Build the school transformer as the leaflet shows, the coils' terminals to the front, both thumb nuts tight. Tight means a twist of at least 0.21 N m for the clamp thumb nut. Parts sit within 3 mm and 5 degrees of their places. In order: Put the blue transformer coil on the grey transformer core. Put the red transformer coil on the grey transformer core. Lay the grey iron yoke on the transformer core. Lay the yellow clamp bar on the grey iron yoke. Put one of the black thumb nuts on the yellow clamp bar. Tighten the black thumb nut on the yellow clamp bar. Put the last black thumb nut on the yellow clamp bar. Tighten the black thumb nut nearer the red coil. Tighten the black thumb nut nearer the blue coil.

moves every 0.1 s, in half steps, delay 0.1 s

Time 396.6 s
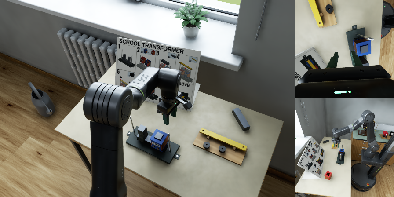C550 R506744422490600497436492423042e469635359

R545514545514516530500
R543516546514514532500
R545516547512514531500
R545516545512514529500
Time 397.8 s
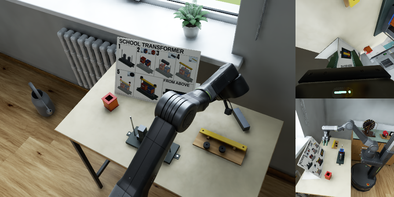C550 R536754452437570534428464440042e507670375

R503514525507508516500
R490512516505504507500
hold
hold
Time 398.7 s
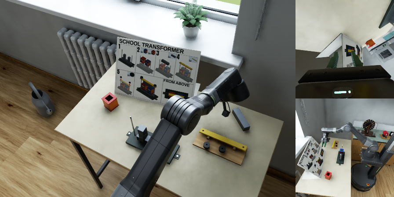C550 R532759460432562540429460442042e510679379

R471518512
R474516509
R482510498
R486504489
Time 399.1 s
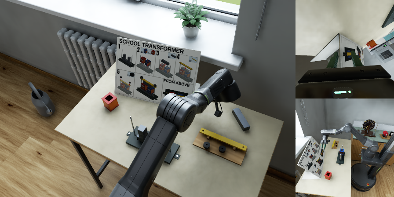C550 R527763462432562540429459442042e508679381

R489500483
R489498483
R488498479
R485498474
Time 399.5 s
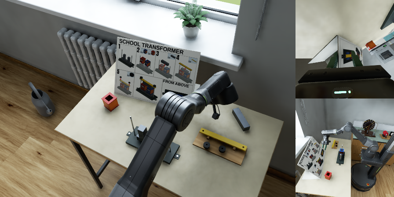C550 R524764459432562540429460442042e507675380

R484496472
R484498472
R484498472
R484498472
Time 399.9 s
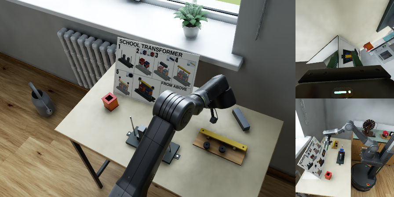C550 R521764454432562540429460442042e506671377

R482498471
R484498472
R485498474
R488498479
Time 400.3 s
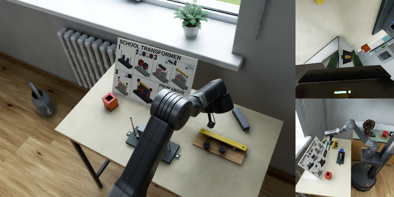C550 R517764447432562540429460442042e504665374

R490498488
hold
hold
hold
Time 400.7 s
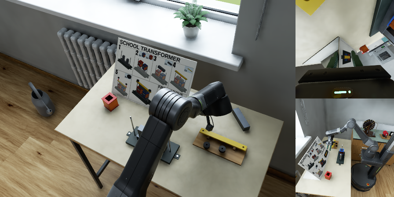C550 R516763445432562540429460442042e503664374

R500500498
hold
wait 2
R516488493
R532474485
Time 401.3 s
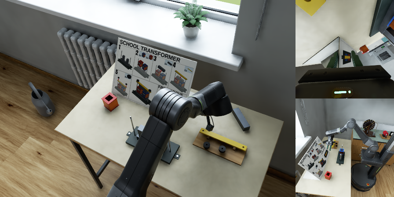C550 R517763445432562540429460442042e504665373

R536464475
R529462470502498498500
R513462460506490491500
R494464454511480486500
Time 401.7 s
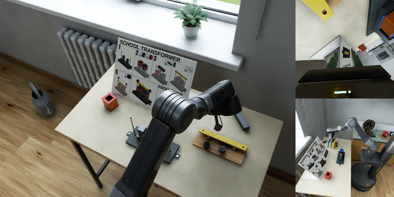C550 R523756439433562540429461441042e506662369

R483466455514474483500
R480474461516474481500
R476478468516472481500
R475480474516472481536
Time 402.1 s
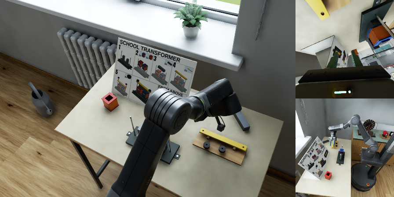C550 R520750430434567535438478425042e501653363

R473484482516472481500
R470486489516470481500
R466490497516470483500
R465494502516472483500
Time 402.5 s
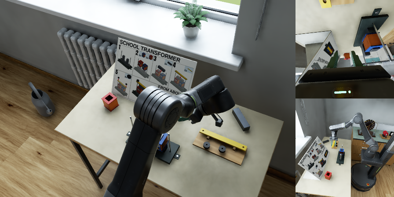C550 R514746427437572530454497411050e495647361

R461496508516470483500
R460498514516470483500
R459500518516470483500
R459500518516470485500
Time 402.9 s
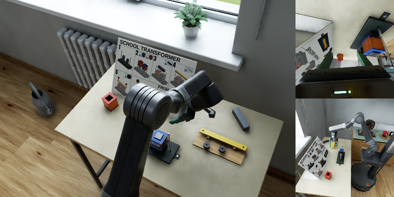C550 R506746430441577525476513404078e489644362

R457500517516470485500
R459502518516470485500
R459500520518470485500
R459500520518470485500
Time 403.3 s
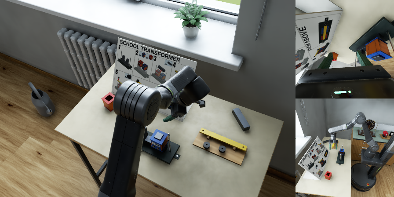C550 R497747434445581521501526403078e482643364

R459500518516470485500
R461500518516470485500
R461500518515470487500
R461500518515470487500
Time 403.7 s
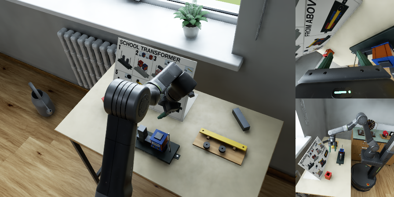C550 R487747439450585518530537412078e474641366

R461500518515468487500
R461500518515468487500
R461502520515468487500
R459500518515468487500
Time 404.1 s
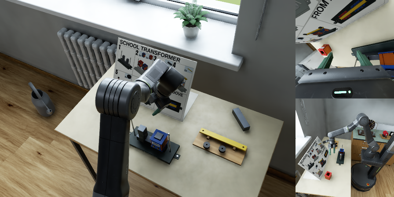C550 R478748444454588516554542427078e468641368

R461500518515468487500
R461500518515468487500
R461500518515468489500
R461500518515468489500
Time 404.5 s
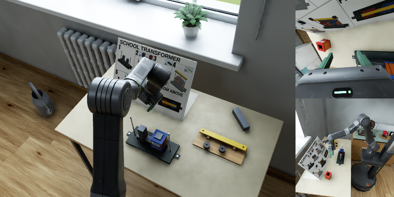C550 R469748448459590515574543448078e463641369

R463500519513468488500
R461500518513468488500
R461500518515468489500
R464498517515468487500
